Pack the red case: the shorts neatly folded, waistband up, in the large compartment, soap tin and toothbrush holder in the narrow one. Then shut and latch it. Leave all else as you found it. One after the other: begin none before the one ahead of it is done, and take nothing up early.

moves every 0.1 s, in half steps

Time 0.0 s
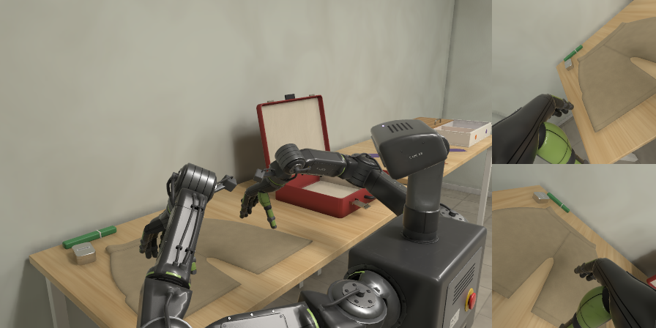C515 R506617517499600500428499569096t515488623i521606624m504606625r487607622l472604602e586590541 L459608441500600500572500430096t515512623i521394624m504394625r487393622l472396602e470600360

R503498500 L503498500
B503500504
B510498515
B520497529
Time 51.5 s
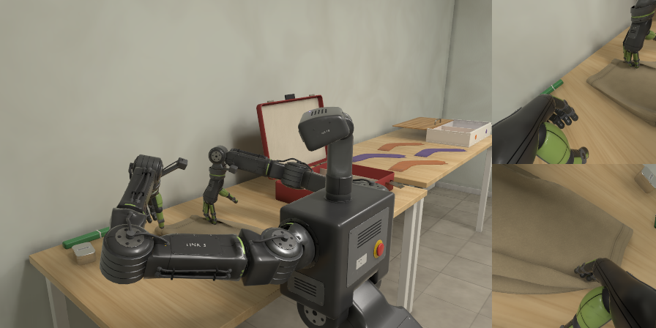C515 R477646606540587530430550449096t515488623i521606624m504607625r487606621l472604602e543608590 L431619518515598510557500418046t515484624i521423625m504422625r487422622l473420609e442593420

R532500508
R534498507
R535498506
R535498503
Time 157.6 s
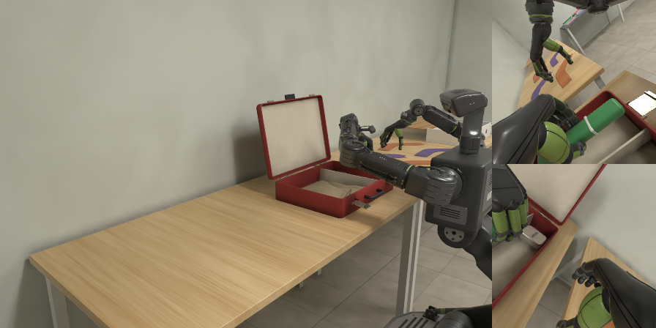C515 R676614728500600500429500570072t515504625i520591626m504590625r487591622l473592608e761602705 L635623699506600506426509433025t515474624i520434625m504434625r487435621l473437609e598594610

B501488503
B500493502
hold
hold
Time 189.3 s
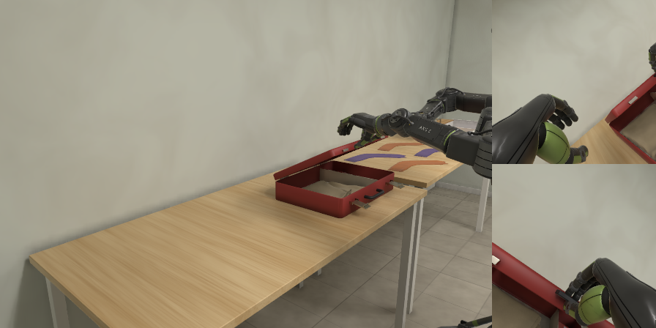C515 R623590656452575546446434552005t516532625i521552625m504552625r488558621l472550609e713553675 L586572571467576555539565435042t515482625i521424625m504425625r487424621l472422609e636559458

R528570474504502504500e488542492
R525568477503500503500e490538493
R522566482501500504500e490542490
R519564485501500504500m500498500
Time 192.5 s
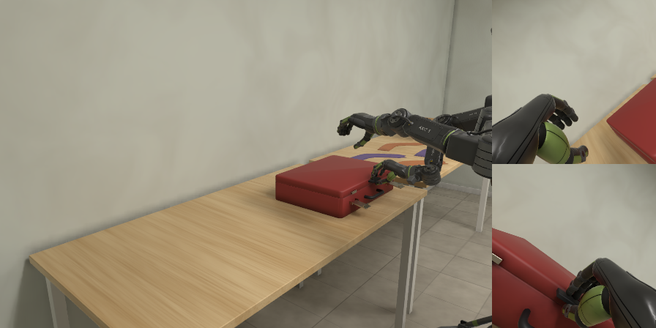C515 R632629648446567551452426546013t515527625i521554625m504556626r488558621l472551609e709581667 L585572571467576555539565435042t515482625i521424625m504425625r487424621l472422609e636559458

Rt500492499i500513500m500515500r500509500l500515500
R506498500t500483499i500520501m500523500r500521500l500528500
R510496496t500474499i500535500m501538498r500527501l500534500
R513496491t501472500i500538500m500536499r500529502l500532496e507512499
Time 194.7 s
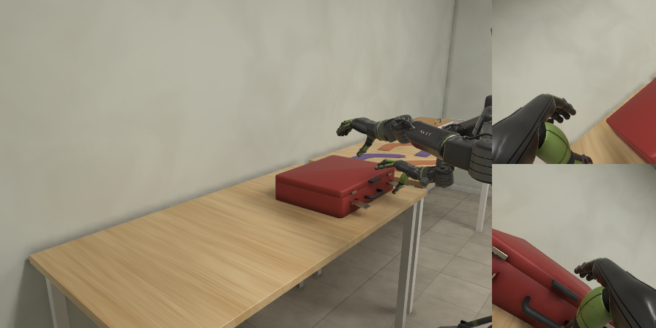C515 R642629642446566552452425546096t515488623i521606624m504606625r488607621l472604602e719592668 L587577575464575556540566437083t515502625i521403626m504404626r487404622l472405607e634561460

R525498515503500503500e535514508 L520534525504494504500l500492496
R526498517e541518509 L522538526504496504500r500495500l500496498
R528498518503500503500e545518507 L520538528504496504500
R526500519e545516507 L522542529504494504500e462486527
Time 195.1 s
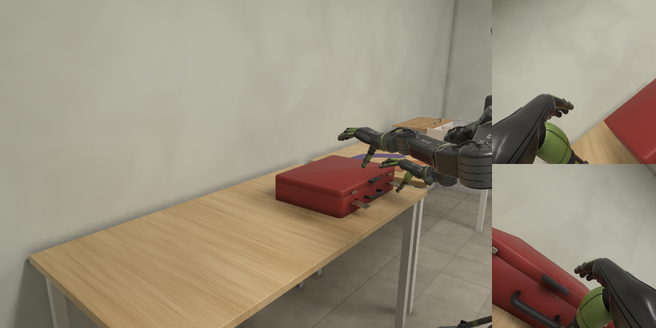C515 R647629646445564553454423544096t515488623i521606624m504606625r488607621l472604602e728595670 L591586581460572557540569440096t515512623i521394624m504394626r487394622l472397603e630565463

R525498521503500503500 L523542531506494503500l500499499e449464536
R528500521 L524544532506496503500e440456550
R526500522500500503500 L524542532504496504500e432456565
R527500524503500503500e517494506 L524544532504494504500l500501501e431470578
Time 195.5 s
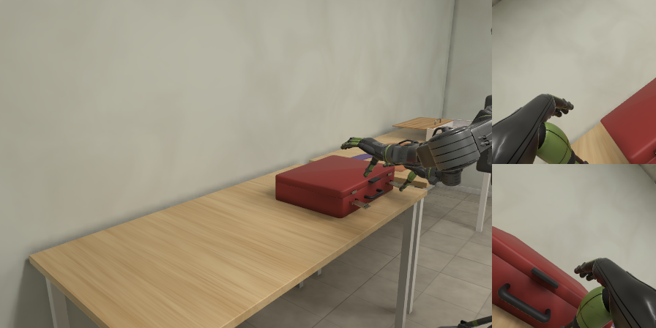C515 R653629650444563554455422544096t515488623i521606624m504606625r488607621l472604602e735595672 L596596587456569558541573444096t515512623i521394624m504394626r487393622l472396602e616556474

R527500524503500503500e531494510 L527544532504494504500e438492583
R527502524501500501500e536494510 L527546532506496503500l500501501e446514583
R527502524501500501500e531490510 L529544531506496503500l500499500e457530581
R527504524503500503500e528490510 L529546531503496503500e469546572
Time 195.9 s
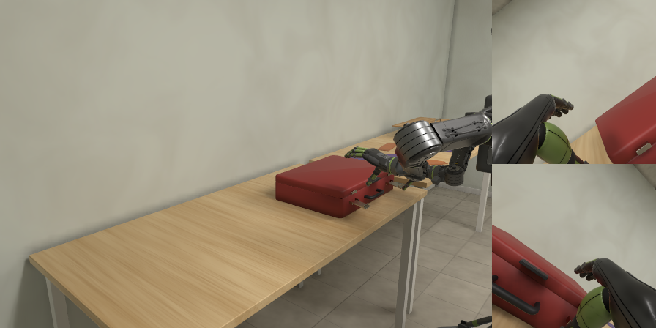C515 R658629656443561555456421542096t515488623i521606624m504606625r488607621l472604602e742593675 L601606595452565559541576449096t515513623i521394624m504394626r487393622l472397603e604558493

R527504524e529490508 L527546529503494503500e479556566
R526506522501500501500e528490507 L527546529504494504500e485562560
R525506521503500503500e525492507 L526546528504496504500e492560559
R525506524e525492507 L526546525503496503500e496552561
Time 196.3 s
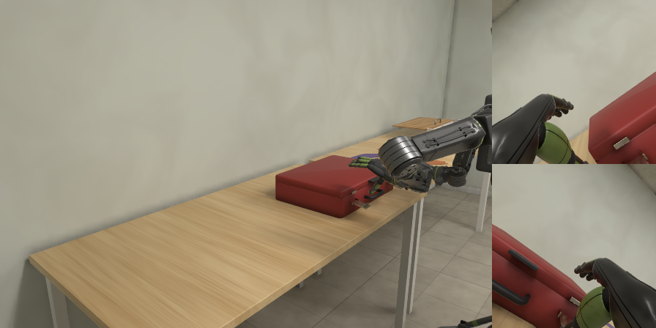C515 R663631661442559556457419541096t515488623i521606624m504606625r488607621l472604602e748591676 L606616601448562559540578453096t515513623i521394624m504394626r487393622l472397603e601571507

R523508522501500501500e524492505 L526546525503494503500e499550561
R522510521503500503500 L523544525504494504500e503548560
R521512519 L520544522506496503500
R519512518500500503500 L521544519506496503500
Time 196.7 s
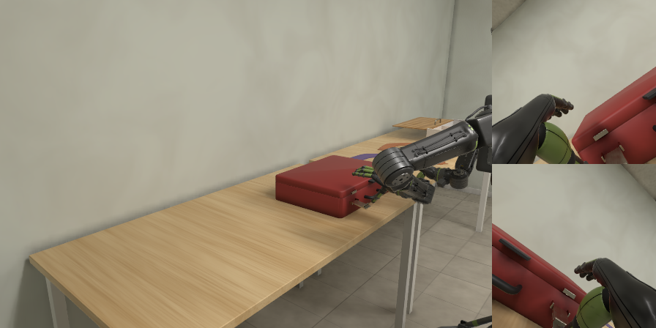C515 R668633666441557557459418539096t515488623i521606624m504606625r488607621l472604602e753590677 L611627607444559559540581457096t515513623i521394624m504394626r487393622l472397603e602582519

R516514515503500503500 L519542515503494503500
R515518510 L517542512503494503500
R511520506501500501500 L511540509504496504500e524546514
R507518504501500501500 L507536504504496504500
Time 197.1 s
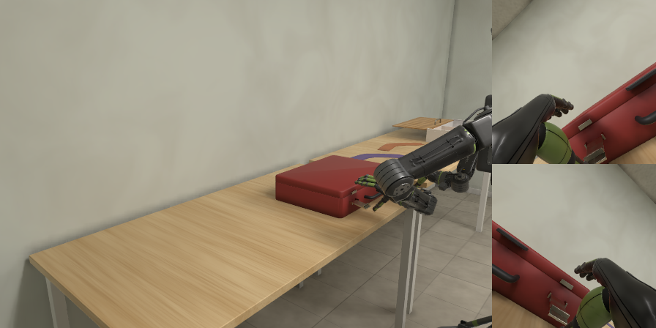C515 R671637669440556557460417538096t515488623i521606624m504606625r488607621l472604602e756590677 L614635610441556558540583460096t515513623i521394624m504394626r487393622l472397603e606592525

R503510500501500501500 L506522500
hold
hold
hold
hold
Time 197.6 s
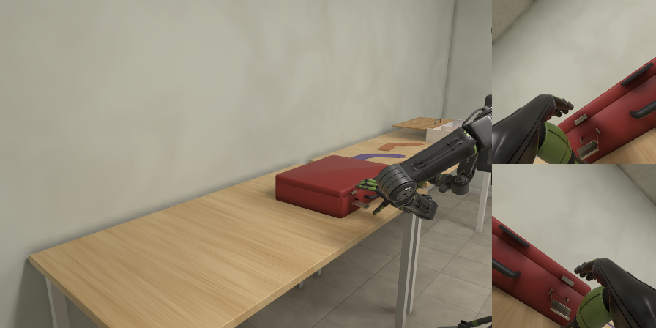C515 R671639669439555558460416538096t515488623i521606624m504606625r488607621l472604602e755591676 L615639610439554558539584462096t515513623i521394624m504394626r487393622l472397603e608595526

hold
R499498499
hold
R499498499
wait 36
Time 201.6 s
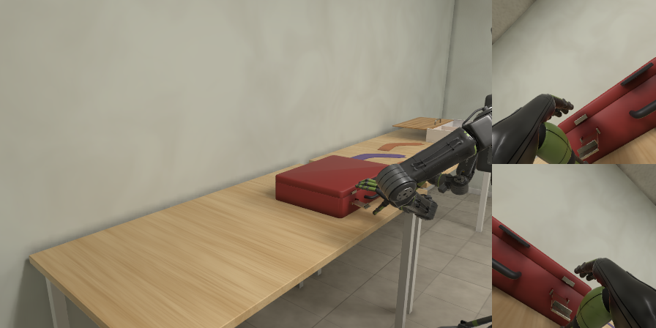C515 R671639669439555558460416538096t515488623i521606624m504606625r488607621l472604602e755591676 L615639610439554558539584462096t515513623i521394624m504394626r487393622l472397603e608595526

R497498503504500504500 L498500504506500503500
R490498507508500509500 L495500510508500506500
R484500512 L491502514505500506500
R482502516 L485502516
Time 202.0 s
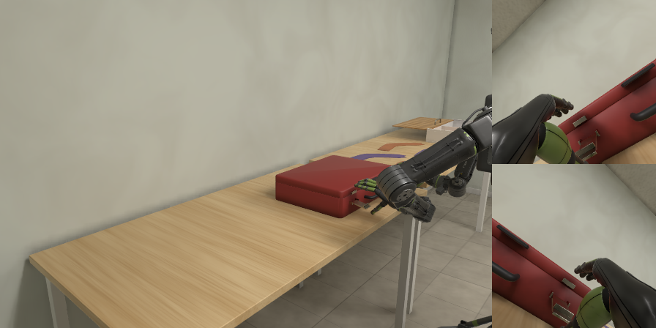C515 R668639671437550560464414535096t515488623i521606624m504606625r488607621l472604602e754593675 L613640612438550560536587465096t515513623i521394624m504394626r487393622l472397603e609596528

R484500515e487496504 L484500515
R487498512e487494504 L487496512
R493492507 L491492508
R498486504 L496486504
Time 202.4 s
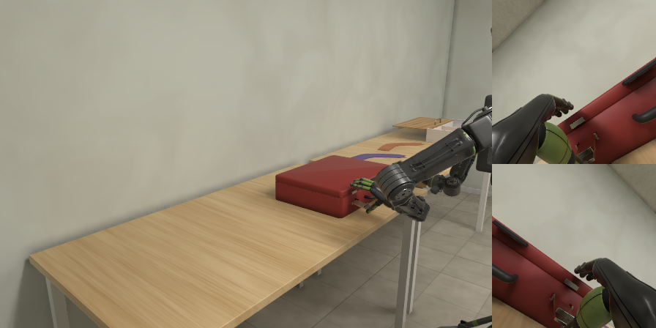C515 R665639674437550560464414535096t515488623i521606624m504606625r488607621l472604602e752592676 L610639615438550560536587465096t515513623i521394624m504394626r487393622l472397603e608596529

R501480501 L501480499
R501476499 L503476497t500498501
R500474497 L500474500
R499474499 L499474501t500497501e491486503
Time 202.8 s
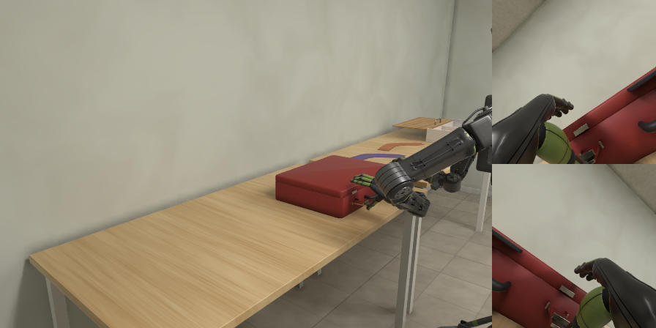C515 R665634674438550560464414535096t515487622i521606624m504606625r488607621l472604602e753589677 L610635615438550560536586465096t515514622i521394624m504394626r487393622l472397603e607594528

R497474503t500501501 L497474503
R496474504 L497476503
R494476505t500503501 L496476504t500498501
R493478507e496484507 L493478507
